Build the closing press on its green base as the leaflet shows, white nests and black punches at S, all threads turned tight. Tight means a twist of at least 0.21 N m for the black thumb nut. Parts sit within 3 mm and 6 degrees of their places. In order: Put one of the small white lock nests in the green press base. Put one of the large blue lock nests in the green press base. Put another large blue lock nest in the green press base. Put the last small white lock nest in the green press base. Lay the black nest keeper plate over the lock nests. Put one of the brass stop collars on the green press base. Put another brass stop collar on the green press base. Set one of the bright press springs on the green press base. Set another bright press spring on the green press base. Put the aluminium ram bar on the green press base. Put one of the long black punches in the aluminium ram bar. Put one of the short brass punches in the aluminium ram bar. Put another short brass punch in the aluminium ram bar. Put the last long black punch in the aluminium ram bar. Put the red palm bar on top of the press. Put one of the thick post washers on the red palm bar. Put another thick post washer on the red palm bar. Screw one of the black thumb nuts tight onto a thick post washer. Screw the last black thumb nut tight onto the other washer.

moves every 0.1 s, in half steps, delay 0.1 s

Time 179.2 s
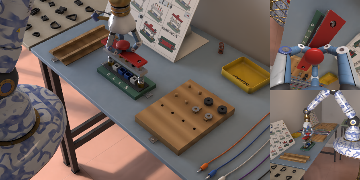C542 R481715539499600500575501566016t500481631i513507632m486507632e439602490

hold
R500502500
R502506500
R502508500
R500508500500500498500
R500510500
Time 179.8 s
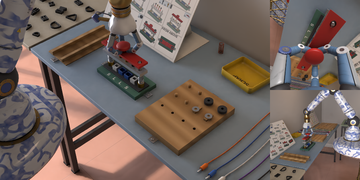C542 R481717539500600500575500566016t500481631i513507632m486507632e439602491

R500510500
R500508498
R500508498
R500506500
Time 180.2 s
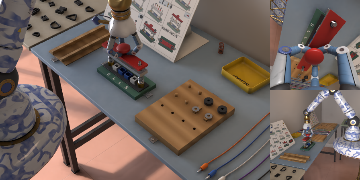C542 R481719539500600500575500566016t500481631i513507632m486507632e440603492

hold
hold
hold
Rt500504497i493496495m507495495
Rt500499500i499500500m501500500
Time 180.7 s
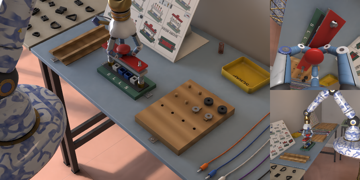C542 R481719539500600500575500566016t500481631i513507632m486507632e440603492

Ri501500500m499500500
Rt500499500i501501500m499501500
Rt500498499i502501499m498501499
Rt500497499i502501499m498502499
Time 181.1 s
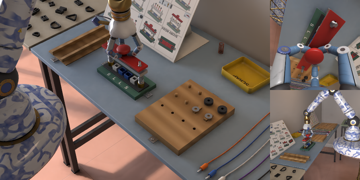C542 R481719539500600500575500566021t500479632i515508632m484508632e440603492

Rt500491501i510506500m491506500
Rt500485503i515509501m485510501
Rt500487504i513509502m486509502
Rt500495501i507505501m493504501
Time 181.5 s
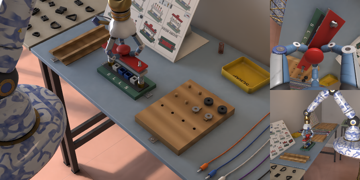C542 R481719539500600500575500566049t500465634i527515633m472516633e440603492

Rt500502500i501501501m499500501
hold
hold
hold
